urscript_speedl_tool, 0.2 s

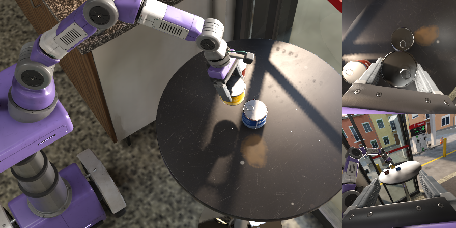R -536 1260 596, 96 7 26, 25 10 -96, 94. L 111 1460 919, 31 94 -17, -47 -1 -88, 73. Camera 1585, -4 87 49, 100 5 0

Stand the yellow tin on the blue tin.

speedl(in_tool([0.000, 0.000, 0.000, 0.00, 0.00, 0.00]), a=5) # right
rq_move(0) # right
speedl(in_tool([0.197, 0.008, 0.057, 0.00, 0.00, 0.00]), a=5) # left
rq_move(84) # left
